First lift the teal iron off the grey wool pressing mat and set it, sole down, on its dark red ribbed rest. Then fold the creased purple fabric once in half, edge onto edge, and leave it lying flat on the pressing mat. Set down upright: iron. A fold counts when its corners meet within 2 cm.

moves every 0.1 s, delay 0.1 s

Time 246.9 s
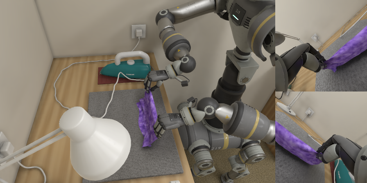C544 R512656419460591495410459486000t512530603i518539604m503537605r489538602l476540592e534612502 L518657366459591494590542511000t513472604i518461604m504464605r489462602l477460592e632636346

R487488498500500497500 L486488498501500497500
R486489498500501498500 L486490498500500497500
R485490498500501498500 L485491499500501497500
R485491498500500497500e497490500 L483492499501501497500
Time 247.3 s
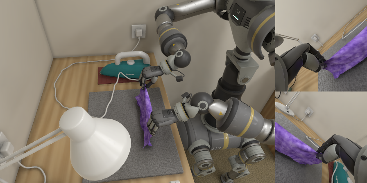C544 R506651418463593495408463487000t512530603i518539604m503537605r489538602l476540592e533609502 L512652365463593495592537511000t513472604i518461604m504464605r489462602l477460592e623634344

R484493499501500497500 L482493499501500497500
R483493499501500497500 L482495499500500497500
R483495499500500497500 L481496498500501498500
R483497499500500498500 L480497498501500498500
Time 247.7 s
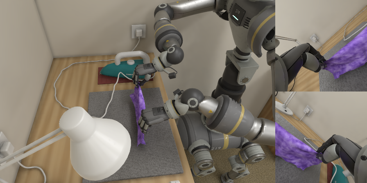C544 R500649417467594496407467487000t512530603i518539604m503537605r489538602l476540592e532606502 L506650365467594496594533511000t513472604i518461604m504464605r489462602l477460592e616634344

R484498498500501498500 L481498498500500497500
R484499498500501498500 L482500498
R485500498500500498500 L483501498500500498500
R485500498500500498500e500495496 L484502499501500498500
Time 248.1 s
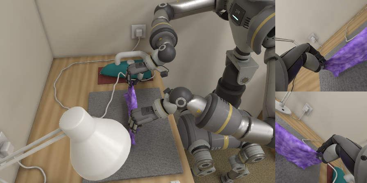C544 R492648417470595497405470488000t512530603i518539604m503537605r489538602l476540592e532605501 L497649363470595496595530510000t513472604i518461604m504464605r489462602l477460592e607634347

R485500498501500498500 L484501498
R487501499 L486502498500500499500
R490502499500500499500 L487502498500500498500
R491502500 L489502499
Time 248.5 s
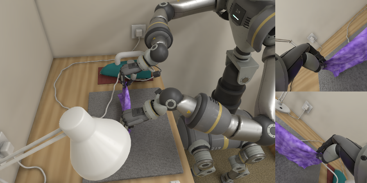C544 R486648416473596498405473487000t512530603i518539605m503537605r489538602l476540592e532604499 L491650363473596497596527511000t513472604i518461604m504464605r489462602l477460592e600635349

R495501500500500499500 L494501499
hold
hold
hold
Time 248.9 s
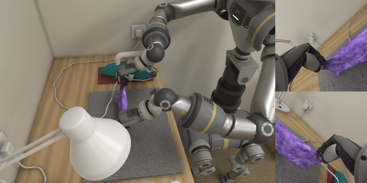C544 R484649416474597497404474487000t512530603i518539605m503537605r489538602l476540592e532604498 L488651362474597497596526511000t513472604i518461604m504464605r489462602l477460592e597634351

hold
hold
hold
hold
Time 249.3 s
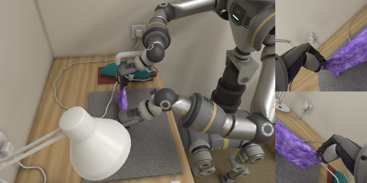C544 R484648416474597497404474487000t512530603i518539605m503537605r489538602l476540592e532604498 L488651362474596497596526511000t513472604i518461604m504464605r489462602l477460592e597635351

hold
hold
R501501500 L501502500
R502502500 L502503501
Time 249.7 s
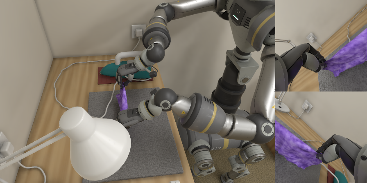C544 R484648416474597497404474487000t512530603i518539605m503537605r489538602l476540592e532604498 L488651362474596497596526511000t513472604i518461604m504464605r489462602l477460592e597635351

R503502500500500501500 L503504501500500501500
R504502500 L504505500
R505503501500500502500 L505506500500500502500
R505503501 L505506500
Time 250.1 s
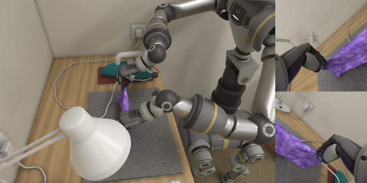C544 R486649416473596497405473487000t512530603i518539605m503537605r489538602l476540592e532605499 L489653363473596497596527511000t513472604i518461604m504464605r489462602l477460592e600636350

R506503501499500501500 L505505500499500501500
R506504501499500502500 L505505500499500502500
R507505501500500502500 L506505501500500502500
R509505501500500502500 L508505501500500502500
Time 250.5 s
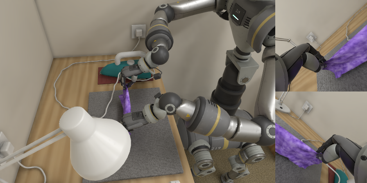C544 R488651416470595496405470488000t513530603i518539605m503537605r489538602l476540592e532607500 L491655363470595496595530510000t513472604i518461604m504464605r489462602l477460592e603637350

R509505501500500502500 L508505501
R509505501500500502500 L509505501500500502500
R509505501500500502500e499501502 L510505501
R510505501500499502500 L511505502500500502500
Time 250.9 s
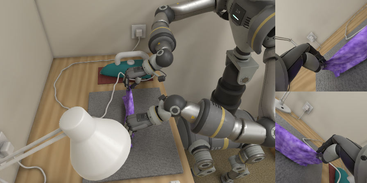C544 R492653417467594496406467488000t513530603i518539605m503537605r489538602l476540592e533608501 L495657363467594496594533510000t513472604i518461604m504464605r489462602l477460592e608638349

R510505501500500502500 L511505501500499502500
R511505501499500502500 L511504501499499502500
R511506500 L512504501499500502500
R510506501500500502500 L512504501500500502500
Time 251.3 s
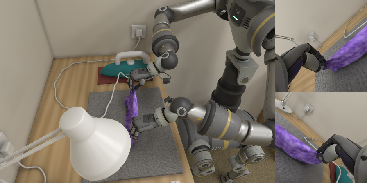C544 R496655417465593495408464487000t512530603i518539605m503537605r489538602l476540592e533610501 L500659364465593495593536511000t513472604i518461604m504464605r489462602l477460592e614639349

R510506501500500502500 L513504500
R510505500 L513503501500500501500
R509505500500500501500 L512503501500500502500
R509506500500500502500 L511503501
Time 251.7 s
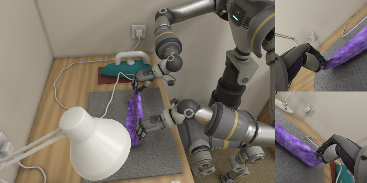C544 R500657417463593495408462487000t512530603i518539604m503537605r489538602l476540592e533612501 L505660364463593495592537511000t513472604i518461604m504464605r489462602l477460592e619639348

R509506501e501502499 L511504501500500501500
R507506501500500501500 L510504501499500501500
R505504501 L509504501499500501500
R505504501500499501500 L508503500500500501500
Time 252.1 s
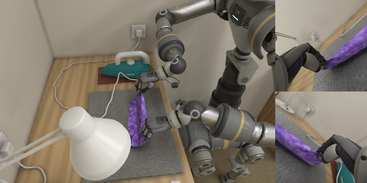C544 R504660418461592495409460487000t512530603i518539604m503537605r489538602l476540592e534614501 L510662365461592495591540511000t513472604i518461604m504464605r489462602l477460592e625640348

hold
hold
R500500500
hold
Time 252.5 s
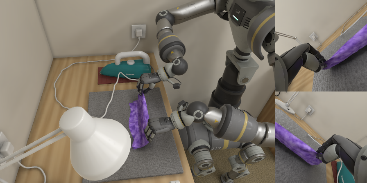C544 R505661418460591495410459487000t512530603i518539604m503537605r489538602l476540592e534614501 L512663365460592495591540511000t513472604i518461604m504464605r489462602l477460592e627640348

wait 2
R502501500 L502501501
R504502500499500501500 L504502501500500501500e505499500
R505504501 L506503501
R506505501500501501500 L506504501500500501500
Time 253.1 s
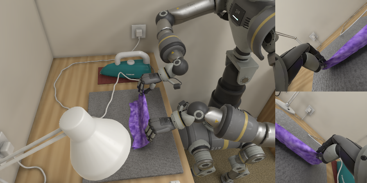C544 R506661418459591494410459487000t512530603i518539604m503537605r489538602l476540592e535615501 L513663365459591495591541511000t513472604i518461604m504464605r489462602l477460592e628640348

R507506501500501501500 L506505501500500502500
R507506500500500502500 L507506501
R507507501 L508506501500499501500
R508508501500500501500 L508506501500499502500
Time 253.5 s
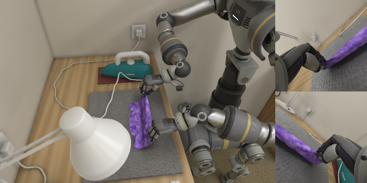C544 R509664418457590495411457488000t512530603i518539604m503537605r489538602l476540592e535617501 L516665365458590495590543511000t513472604i518461604m504464605r489462602l477460592e632641350

R508509501499500502500 L508506501500500502500
R509509501 L508507501500500502500
R508509502500500502500e501503498 L508507501499500502500
R507509502500500502500 L507508501
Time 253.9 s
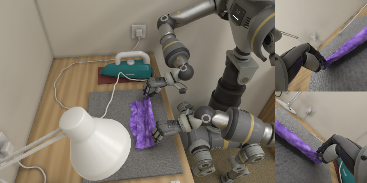C544 R513668419455589494412455488000t512530603i518539604m503537605r489538602l476540592e537620500 L519668366455589494588546511000t513472604i518461604m504464605r489462602l477460592e637643352

R506508501500500502500 L506508501500500502500
R506508501 L506508501
R506509501500500501500 L506507500500500502500
R505509501500500502500 L505507500
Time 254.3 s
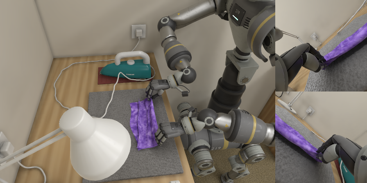C544 R515671420453588494413453488000t512530603i518539604m503537605r489538602l476540592e537622500 L522671366453588494587547511000t513472604i518461604m504464605r489462602l477460592e640645354

R504508500 L504507500500500501500
R503507500500500501500 L504506500500500501500
R503505500 L504505501500500501500
R503504500499500501500 L503504501
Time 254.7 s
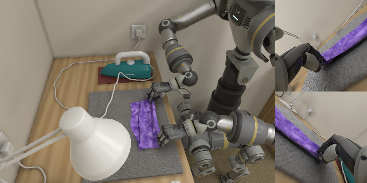C544 R517675420451587494414451488000t512530603i518539604m503537605r489538602l476540592e539625499 L524674366451587494586549511000t513472604i518461604m504464605r489462602l477460592e643647357

L501502500500500501500
R500501500
hold
hold
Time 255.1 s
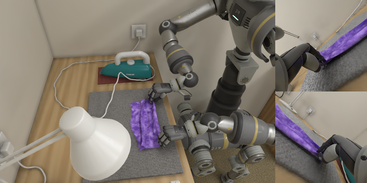C544 R517676420450587493414450488000t512530603i518539604m503537605r489538602l476540592e539625499 L524675366450587494586550511000t513472604i518461604m504464605r489462602l477460592e644647358

hold
hold
hold
hold
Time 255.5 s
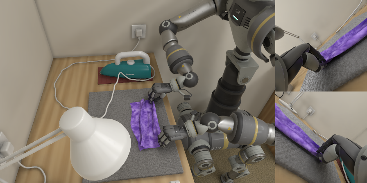C544 R517676420451587493414450488000t512530603i518539604m503537605r489538602l476540592e539625499 L524675367450587494586550511000t513472604i518461604m504464605r489462602l477460592e644647358

hold
Rt503522491i497487493 Lt502477491i498513494m500505497r500499500
R500499500t502512496i499497498m501503500r499507501l498506501 L500499500t501486495i499503498m499496500r499493501l499494501
R500498500t500495501i500514502m499517502r499517501l498517502 L500498500t500504500i500486502m499479503r498480501l498484502
R500497500t500483501i501522501m500524501r498527501l500522501 L500498500t500515501i500478501m499474501r500478500l500475500
R501497500t500479501i500523500m501519500r501517500l502520499 L501498500t500518501i500476500m500481500r500482499l501481499
R502498500t500486500i499515499m501511499r502507498 L502498500i500485499m500489498r502490499l502492499
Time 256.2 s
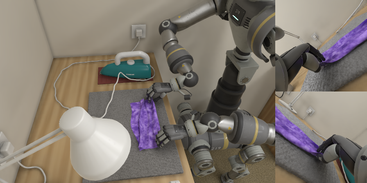C544 R517675420451587493414450489013t513526604i519551606m502552606r488555604l474555594e539625499 L524674367450587494586550511015t513475604i518449606m503446607r488445603l475444594e644647357

R503499501t500495500i499506499m501507499r501504498 L503498501t500504500m500495499r501495499l501495499
R505499501m500504500l501502499 L504499501i500499500m500497500
R505498501r500503500 L505498501r500499500
R506497501 L505497501
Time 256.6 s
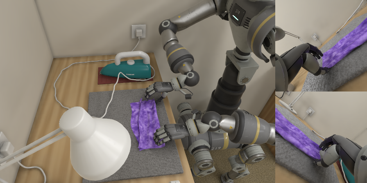C544 R519674420451587493414450489040t513513604i518565605m503565605r489565602l477567592e539625499 L525673367450587494586550511039t513487604i518434605m503435605r489435602l477433592e645646357

R505497501e499496498 L505497500
R504496500 L505497500
R504494499 L504495501
R504493500 L504493501
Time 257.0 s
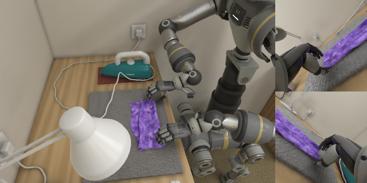C544 R521673420450587493414450488040t513513604i518565605m503565605r489566602l477567591e539624499 L528672367450586494586550511039t513487604i518435605m503435605r489434602l477432592e647645357

R503491500 L503491500
R502491501 L502491500
R502492500 L501492501
R502494500 L501493501
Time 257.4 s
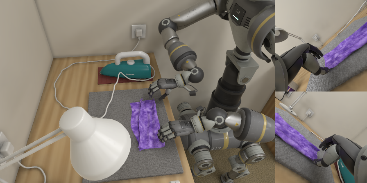C544 R522669421450587493414450488040t513513604i518565605m503565605r490566602l477567591e538623499 L529668367450586494586550511039t513487604i518435605m503435605r489434602l477432592e648643356

R501496500
hold
hold
hold
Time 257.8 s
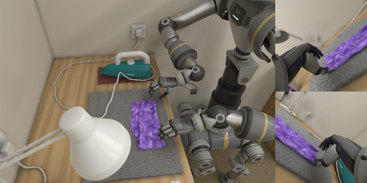C544 R523667420451587493414450488040t513513604i518565605m503565605r490566602l477567591e538622499 L529667368450587494586550511039t513487604i518435605m503435605r489434602l477432592e648643355

Rt504502501i500503501m500501500
Rt523513499i500514500m500511502r500504501l500501500
Rt541532489i502533493m500533500r499516501l497508499
Rt540548474i504544482m500549489r497536495l494519494
Rt517555463i504535480m501547480r496545483l492525489
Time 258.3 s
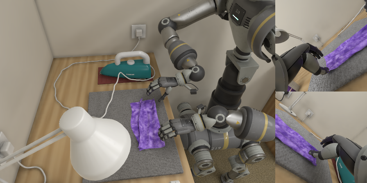C544 R523667420451587493414450488044t555542595i520599599m503599605r488585603l474577590e538622499 L529667368450587494586550511039t513487604i518435605m503435605r489434602l477432592e648643355

Rt493545468i502520485m501529482r497535481l493524484
Rt487526481i501509491r499518486l496514489
Rt491510493i500505495m500504495r500507493l498507494
Rt494503499l499505495
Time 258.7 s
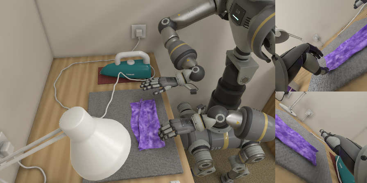C544 R523667420450587493414450488025t550586563i522620582m504628587r486620584l467600575e538622499 L529667368450587494586550511039t513487604i518435605m503435605r489434602l477432592e648643355

Ri500501499 Lt503499500i500496500m500499500
Lt524486498i501484499m500489502r500496501
Rt500501500l500501498 Lt541467488i503466492m500467500r499485500l498494499
Lt540451474i504454479m500451489r498466495l494483494
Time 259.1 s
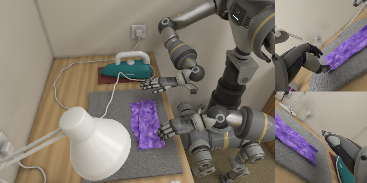C544 R523667420450587493414450488025t547587563i522621581m504629585r486621582l467603572e538622499 L529667368450587494586550511042t538473603i519417604m503420608r489428603l476431592e648643355

Lt516445463i504464479m501453480r497457486l492474488
Lt494457468m501471482r497463481l492472482
Rl499501498 Lt487476482i501493493l496484488
Lm500496495r499491491l498493492
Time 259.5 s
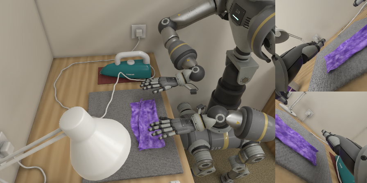C544 R523667420451587493414450488025t547587563i522621581m504629585r486621582l467602573e538622499 L529667368450587494586550511027t553417564i523381583m504373588r486381585l467400575e648643355

Lt496496498
R501502499l500502498 Lt496497499l499498497
R502506498 L500502500t497499501
R503509498501500499500 L499503501500500499500t498499501
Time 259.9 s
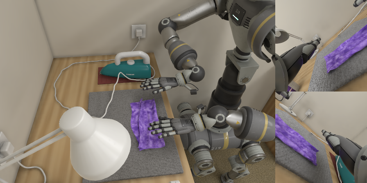C544 R523668420450587493414450488025t547587563i522621581m504629585r486621582l467603572e538623499 L529667368450587494586550511025t547413562i523380581m504371585r485378582l466397572e648643355

R503511498l500501498 L499503502
R503511497500500499500 L499503501500500499500t501500500
R503512497500500498500e502504495 L499504501500500498500t499500500
R503512497 L499504502
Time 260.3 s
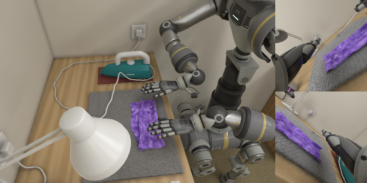C544 R525673419452588494413452488025t547587563i522621581m504629585r486621582l467602573e540626497 L529669368452588494587548511025t548413563i523380581m504371585r485378582l466397571e647643355

R504512496500500498500l499501498 L498504503500500499500t498499500
R505512496 L499504502500500499500t500499500e497500499
R504511497500500498500 L499505502500500498500
R503511497501500498500l500502498 L499506502
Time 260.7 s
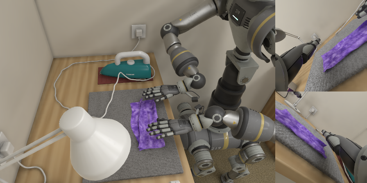C544 R526678418454589494412454488025t547587563i522621581m504629585r486621582l467602574e541628496 L528670369453588494588547511024t546413563i523380581m504371585r485378582l466397571e646644355

R503511497501500498500 L498506501500500498500
R504510497500500498500 L498505501
R503509498500500498500l500501498 L497505501500500498500
R502509498500500498500 L497505502
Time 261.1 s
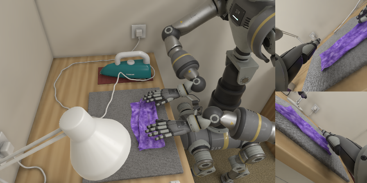C544 R528683416457590495411457488025t547587563i522621581m504629585r486621582l467603572e543631494 L527673370456590494589544511025t547413562i523380581m504371585r485378582l466397571e644645355

R502508498500500498500 L497504501500500498500
R501506499500501498500e501499497 L498505501501500498500
R500504499501501498500l500501498 L497506501500500498500
R500503499501500498500 L497505501500500498500
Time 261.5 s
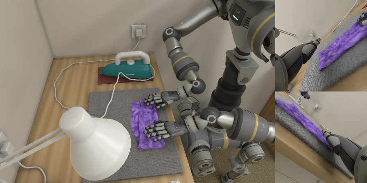C544 R528686416460591495409459489025t547587563i522621581m504629585r486621582l467602573e544632493 L526675370459591495590542511025t547413562i523380581m504371585r485378582l466397571e643645355

R499504499500500497500 L497504501500500498500
R497503499500500498500 L497505501500500498500
R497503499 L497505500501500498500
R496502499 L497504500501500498500
